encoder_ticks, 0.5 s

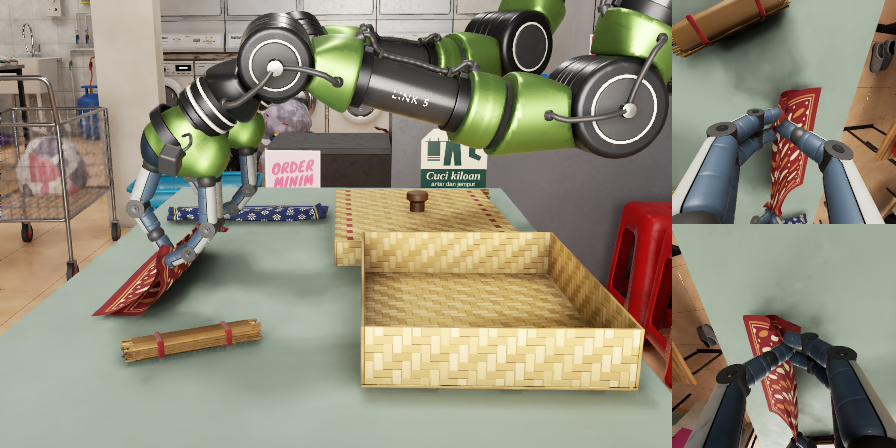R joints -35 34 63 -37 -55 -133, 682 112 867, 24 -1 -97, -97 3 -24, 0, tips 0 1 141, 12 8 146, -12 12 143. L joints 10 18 88 13 -53 165, 688 305 867, 24 -1 -97, 97 -3 24, 0, tips 0 0 141, 12 -10 145, -12 -11 145. Torso joints 618. Base. Camera 464 1038 1088, 6 -97 -25, -100 -6 -1
1648,2432,2761,1631,1423,536,0,0,1,141,12,8,146,-12,12,143,2165,2252,3044,2191,1449,3927,0,0,0,141,12,-10,145,-12,-11,145,618,0,0,2048

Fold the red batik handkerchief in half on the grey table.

1639,2411,2754,1733,1343,500,0,0,11,135,12,-6,140,-12,7,142,2170,2225,3040,2157,1342,3938,0,0,-9,136,12,0,141,-12,-1,141,618,0,0,2048
